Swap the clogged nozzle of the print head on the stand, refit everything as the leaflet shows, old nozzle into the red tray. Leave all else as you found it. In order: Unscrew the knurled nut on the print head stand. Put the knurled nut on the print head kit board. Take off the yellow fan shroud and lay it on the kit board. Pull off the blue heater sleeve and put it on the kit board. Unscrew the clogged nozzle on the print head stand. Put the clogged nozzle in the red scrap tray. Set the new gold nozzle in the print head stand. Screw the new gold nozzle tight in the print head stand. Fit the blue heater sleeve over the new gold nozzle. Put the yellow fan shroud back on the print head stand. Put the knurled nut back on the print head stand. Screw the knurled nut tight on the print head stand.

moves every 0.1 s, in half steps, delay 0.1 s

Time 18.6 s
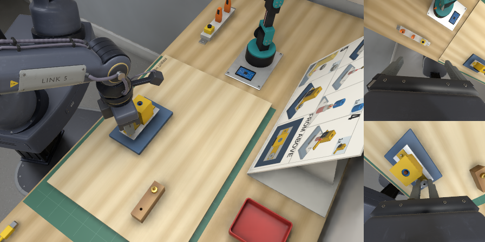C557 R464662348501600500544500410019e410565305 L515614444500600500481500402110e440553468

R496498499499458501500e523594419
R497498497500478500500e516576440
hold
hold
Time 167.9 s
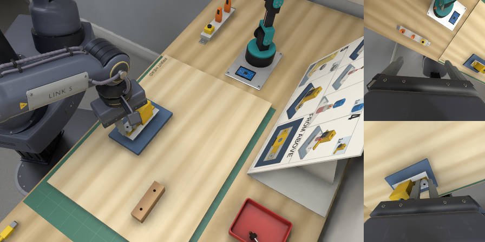C557 R463662348500600500420500440019e413576295 L515614444500600500480500402110e440553468

R499502501500608500500
R497502500500608500500
R497502500500608500500e498476523
R497502500500608500500
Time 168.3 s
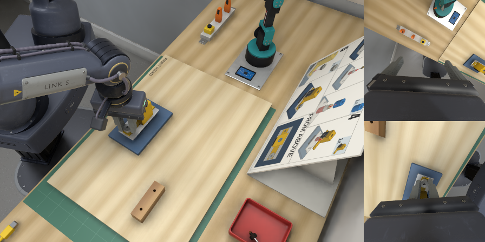C557 R463662348500600500404500527019e411569301 L515614444500600500480500402110e440553468

R497502500500608500500
R497502500500606500500e499482521
R497502500500610500500
R497502500500610500500
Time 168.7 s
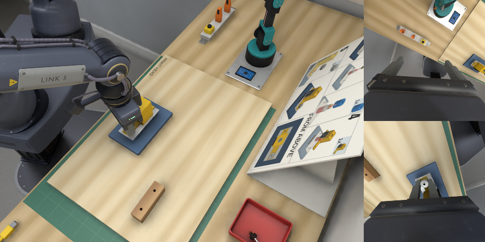C557 R463663348500600500452500588019e410564306 L515614444500600500481500402110e440553468

R497502500500606500500
R497502500500608500500e500488517
R497502500500608500500
R496502501500610500500
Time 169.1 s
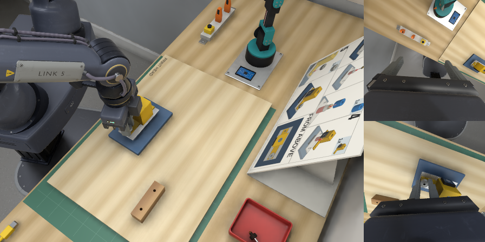C557 R463663348500600500519500598019e410561310 L515614444500600500481500402110e440553468

R496502501500608500500
R497502503500606500500
R497502503500610500500e502492516
R497502503501610499500
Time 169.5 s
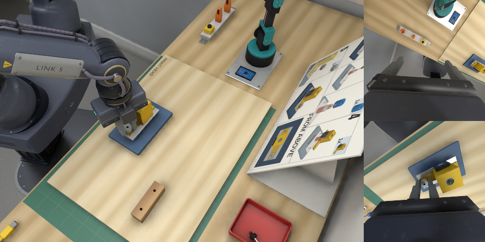C557 R463663348500600500589500545019e409557315 L515614444500600500480500402110e440553468

R497502503501608499500
R497502503500608500500
R499502501500608500500
R499502501500608500500
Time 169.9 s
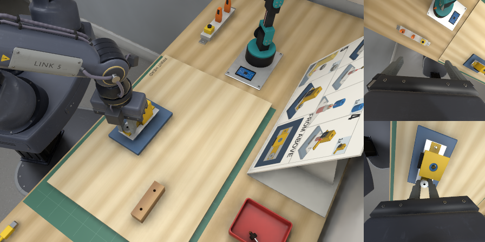C557 R463663348500600500597500477019e409555319 L515614444500600500480500402110e440553468

R499502501500604500500e503496511
R499502501500582500500
R499502501500554500500e503486534
R499504501500540500500e504476565
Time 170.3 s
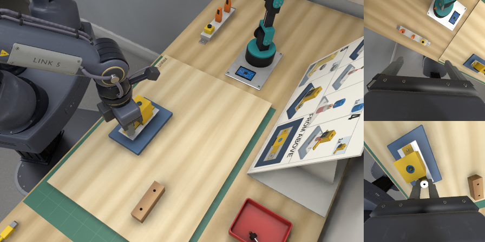C557 R463663348500600500554500416019e409554322 L515614444500600500481500402110e440553468

R499504501500536500500e503476578
R499504501500538500500e504480579
R499502501500530500500e505486564
R499502501499514499500
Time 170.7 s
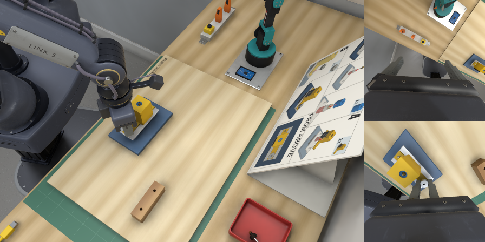C557 R463663348500600500532500405019e408549337 L515614444500600500481500402110e440554468

hold
R499502501500500500500
hold
hold
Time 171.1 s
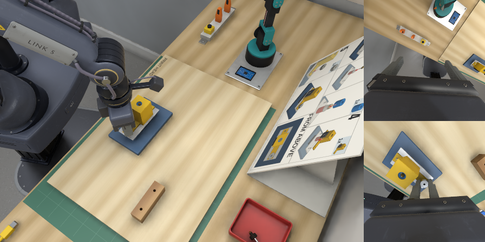C557 R463663348500600500525500403019e408548341 L515614444500600500480500402110e440553468

R499502501500498500515
R499502501500498500508
hold
hold
hold
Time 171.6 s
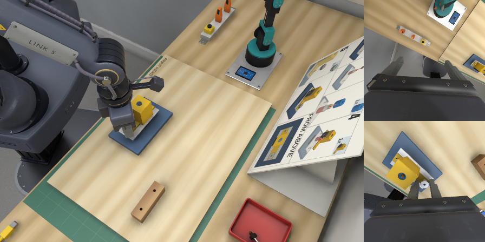C557 R463663348500600500524500403027e409548341 L515614444500600500481500402110e440553468

hold
R497498500500478500500e502498507
R499498499500438500500
R499500501500406500500
R499500499500392500500
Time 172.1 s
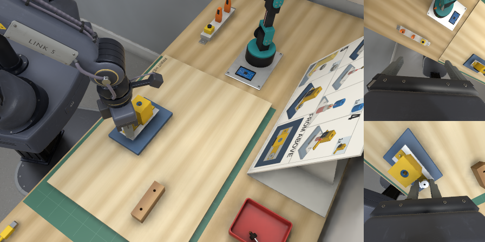C557 R463663348500600500544500410027e409548341 L515614444500600500480500402110e440553468

R497498500500392500500
R497498500500392500500
R497498500500392500500
R499498499500392500500
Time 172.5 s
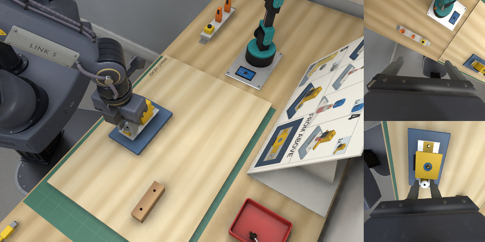C557 R463663348500600500595500469027e409549336 L515614444500600500480500402110e440553468

R500498500500392500500
R500500500501392501500
R499500501501394501500
R497500500500392500500
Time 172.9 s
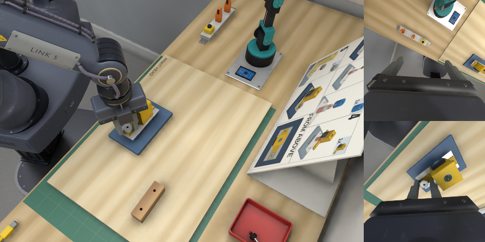C557 R463663348500600500589500546027e409550331 L515614444500600500480500402110e440553468

R497498500500392500500
R497498500500392500500
R500498500500392500500
R500498500500392500500
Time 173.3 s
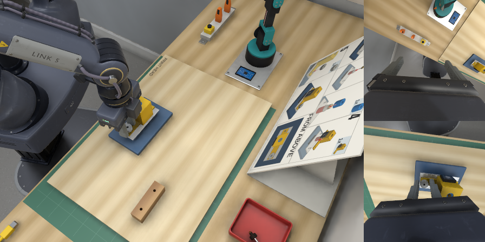C557 R463663348500600500529500596027e409551328 L515614444500600500480500402110e440553468

R499498501500392500500
R497500500500390500500
R497500500500390500500
R497498500500392500500
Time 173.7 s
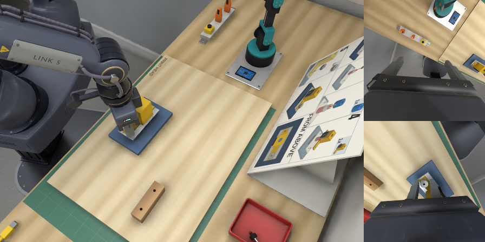C557 R463663348499600500451500587027e409553324 L515614444500600500480500402110e440553468

R497498500500394500500
R497498500500392500500
R499498501500390500500
R500498500500392500500
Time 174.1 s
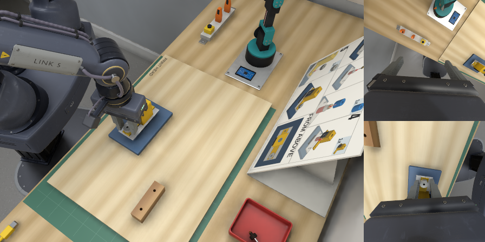C557 R463663348500600500403500525027e409554320 L515614444500600500480500402110e440553468

R499498499500390500500
R499498499500390500500
R499500501500392500500
R500500500500392500500
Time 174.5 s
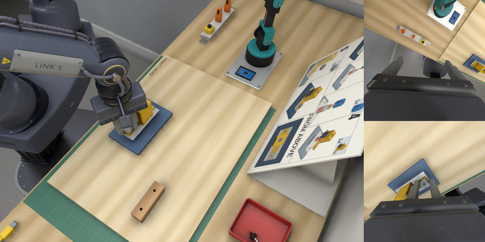C557 R463662348500600499415499448027e409556317 L515614444500600500480500402110e440553468

R497498500500390500500
R497498500501392499500e502522469
R499498501501390499500
R500498500500390500500
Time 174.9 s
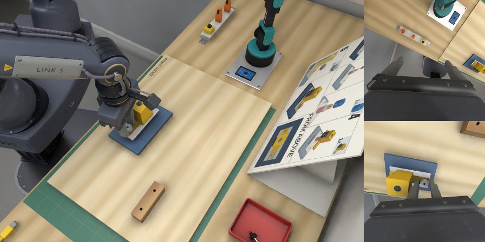C557 R463662348500600500477500403027e409559312 L515614444500600500480500402110e440553468

R500498500500406500500
R499498499500432500500
R497500500500452500500e508530466
R497502503499458501500e519570429
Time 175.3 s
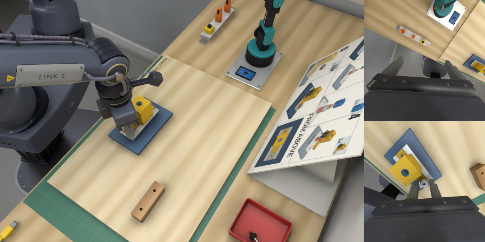C557 R463662348500600500543500410027e409563307 L515614444500600500480500402110e440553468

R496502501500460503500e530618401
R500498500500464500500e535646400
R501496499500480497500e523602439
hold
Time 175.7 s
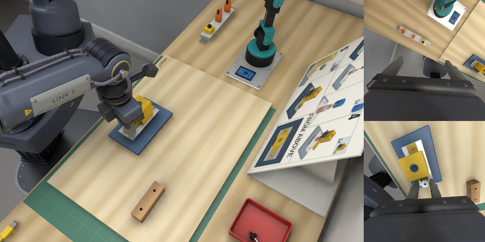C557 R463662348500600500568500427027e415584290 L515614444500600500481500402110e440553468

hold
R499500501
hold
R497500500500500500473
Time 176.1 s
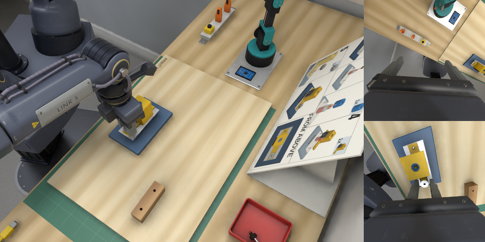C557 R463662348500600500570500429027e416589287 L515614444500600500481500402110e440553468

hold
R499498501
hold
R499498501
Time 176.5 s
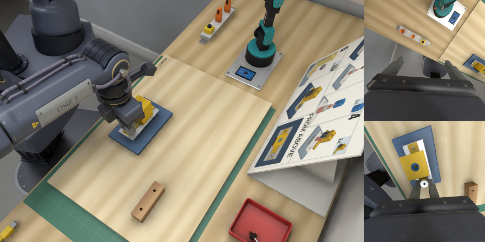C557 R463662348500600500570500429020e416589287 L515614444500600500480500402110e440553468

R499498501500528500500
R499498501500570500500
R499498501500598500500e493470516
R499498501500606500500
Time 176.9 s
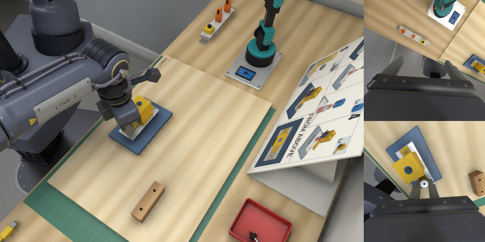C557 R463662348500600500543500410020e415586288 L515614444500600500480500402110e440553468

R499498501500608500500
R499498501500608500500e493468521
R499498501500610500500
R499498501500608500500
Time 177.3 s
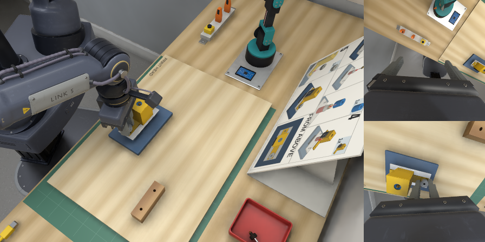C557 R463662348500600500465500406020e413579293 L515614444500600500481500402110e440553468

R499498501500608500500e495470523
R500500500500608500500
R500500500500608500500
R500500500500610500500e495474523
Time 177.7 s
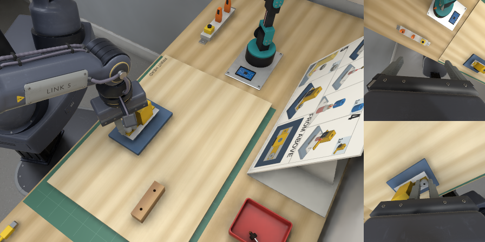C557 R463662348500600500409500459020e412572298 L515614444500600500480500402110e440553468

R497500500499610499500
R497500500499608499500
R497500500500608500500e499480521
R497500500500608500500
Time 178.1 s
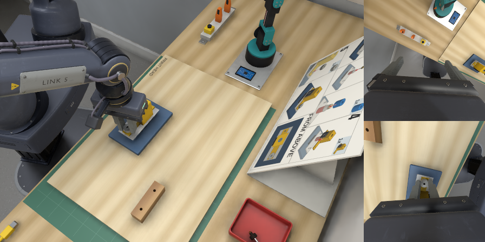C557 R463662348500600500408500538020e410566304 L515614444500600500480500402110e440554468

R497498500500608500500
R497500500500608500500
R497500500500610500500
R497498500500610500500e499488518
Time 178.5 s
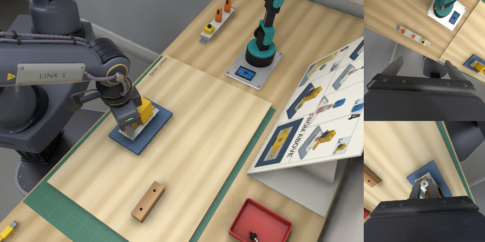C557 R463662348500600500453500588020e410562309 L515614444500600500481500402110e440553468

R497500500500608500500
R497500500500606500500
R497500500500610500500
R497500500500606500500
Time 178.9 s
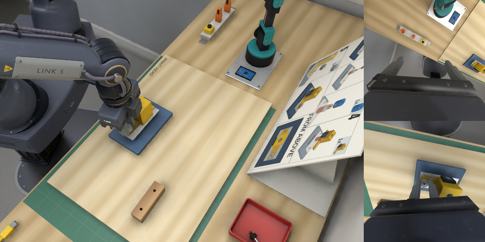C557 R463662348500600500541500591020e409559313 L515614444500600500481500402110e440553468

R497500500500608500500e500492514
R499500501500608500500
R499500501500608500500
R499500501500606500500
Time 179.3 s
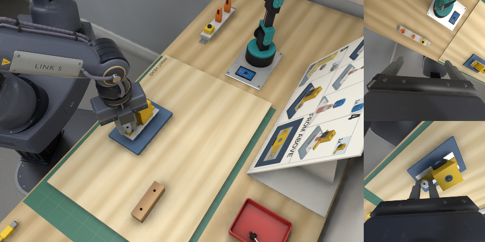C557 R463662348500600500594500535020e409556317 L515614444500600500480500402110e440553468

R499500501500610500500
R499500501500608500500
R499500501500608500500e502494513
R499500501500606500500
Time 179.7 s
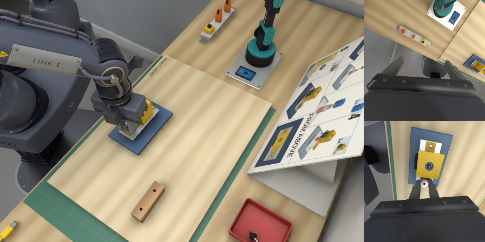C557 R463662348500600500590500457020e408554321 L515614444500600500480500402110e440553468

R499500501500592500500
R499500501500562500500
R499500501500544500500e502486538
R499500501500538500500e502478566
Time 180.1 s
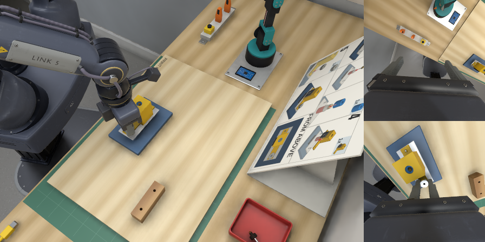C557 R463662348500600500551500414020e408553324 L515614444500600500481500402110e440553468

R499500501500538500500e503478578
R499500501500536500500e505484575
R499500501500522500500
R499500501500508500500
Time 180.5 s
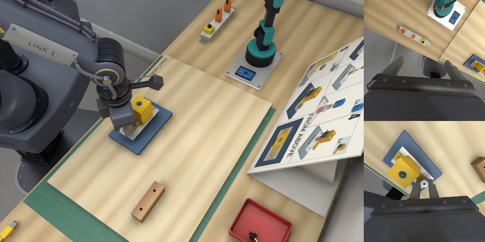C557 R463662348500600500527500404020e408548338 L515614444500600500481500402110e440553468

hold
hold
R499500501500500500514
R499500501500500500507
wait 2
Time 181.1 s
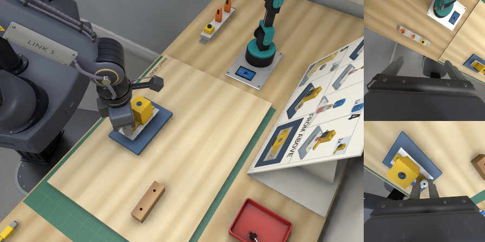C557 R463662348500600500525500403020e408548340 L515614444500600500480500402110e440553468

hold
hold
R499498499500480500500e502498513
R499498499500438500500
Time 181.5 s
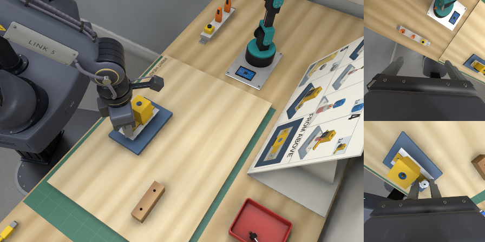C557 R463663348500600500525500403027e409548340 L515614444500600500481500402110e440553468

R500500500500404500500
R499500499500394500500
R497498500500390500500
R497498500500392500500
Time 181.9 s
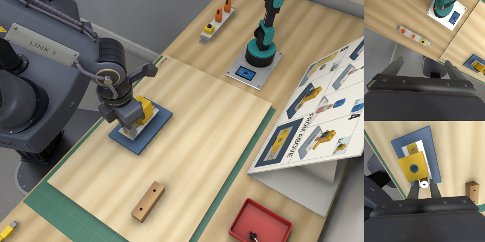C557 R463663348500600500575500434027e409548338 L515614444500600500481500402110e440553468

R499500501500392500500
R499500501500392500500
R497498500500392500500
R499498499500392500500
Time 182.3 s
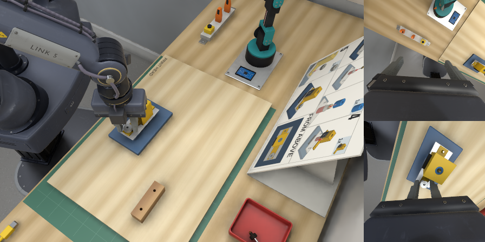C557 R463663348500600500600500508027e409549334 L515614444500600500480500402110e440553468

R500498500500392500500
R500500500501392501500
R497500500501394501500
R497500500500392500500
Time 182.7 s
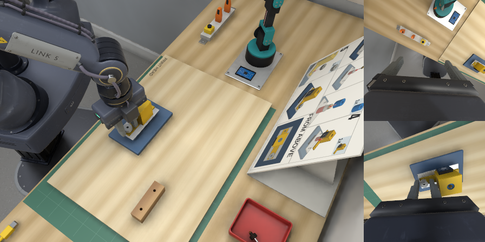C557 R463662348500600500571500570027e409551330 L515614444500600500480500402110e440553468

R497498500500390500500
R497498500500390500500
R499498499500392500500
R499500499500390500500
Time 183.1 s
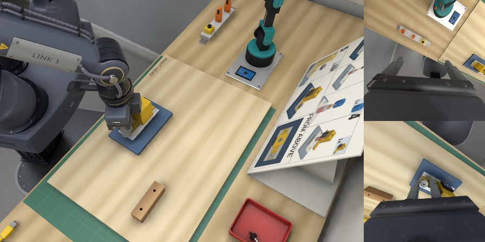C557 R463663348499600500489500599027e409552326 L515614444500600500480500402110e440553468

R500500500500392500500
R499498501500392500500
R497498500500390500500
R497500500500390500500
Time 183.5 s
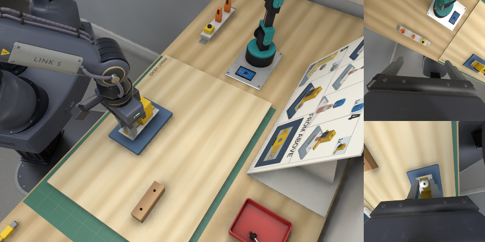C557 R463662348499600500421500562027e409554322 L515614444500600500480500402110e440553468

R497500500500390500500
R499500501500390500500
R499498501500392500500
R499498499500390500500
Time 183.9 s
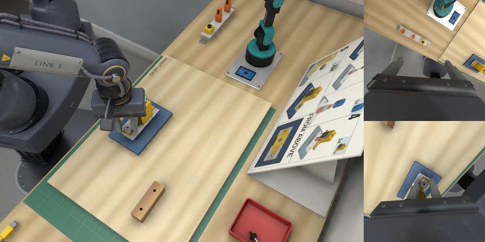C557 R463663348500600499401500486027e409555319 L515614444500600500480500402110e440553468

R499498499501392499500
R500500500501392499500
R499500501500392500500
R499500501500392500500e505522469
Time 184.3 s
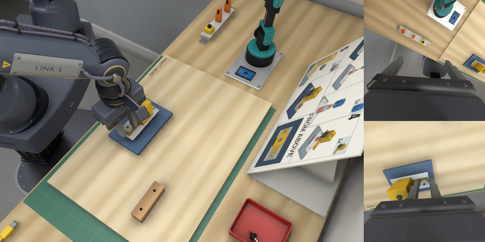C557 R463663348500600500441500419027e409558315 L515614444500600500480500402110e440553468

R499498501500390500500
R499498499500392500500
R499498499500406500500
R497500500500430500500
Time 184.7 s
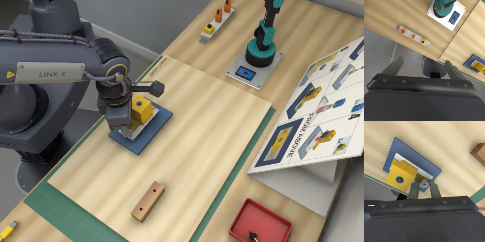C557 R463663348500600500508500400027e410562309 L515614444500600500480500402110e440553468

R497500503500450500500e508530466
R497500503500458500500e517568430
R497502500500460500500e528616399
R499500499500464500500e534646399
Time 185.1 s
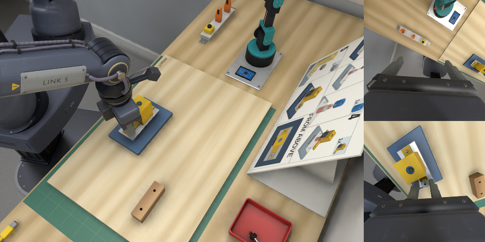C557 R463663348500600500557500418027e411569301 L515614444500600500481500402110e440553468

R501498499501480499500e523606439
R501498499500494500500
hold
hold
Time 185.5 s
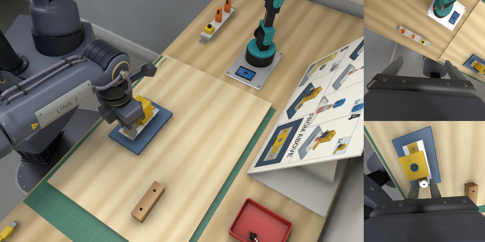C557 R463662347500600501570500429027e415589287 L515614444500600500480500402110e440553468

hold
R499500501500500500473
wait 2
R497498500
hold
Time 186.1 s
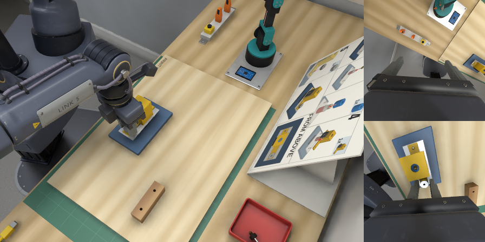C557 R463663348500600500570500429027e416589287 L515614444500600500480500402110e440553468

hold
hold
R497498500499528499500
R497498500499572499500e496478510
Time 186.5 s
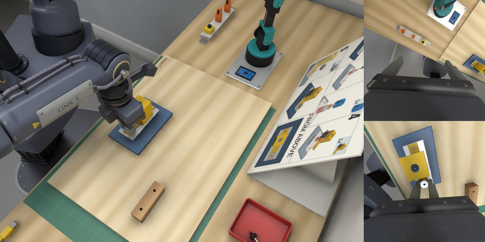C557 R463663348500600500569500427019e416589287 L515614444500600500481500402110e440553468

R499498501500598500500
R499498501500608500500
R499498501500610500500
R499498501500608500500e492468520
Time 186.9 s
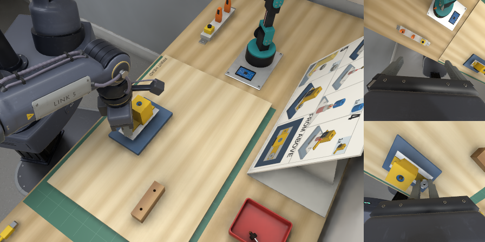C557 R463663348500600500515500401019e414583291 L515614444500600500480500402110e440553468

R499498501500608500500
R499498501500610500500
R497498500500610500500e495470523
R497498500500608500500
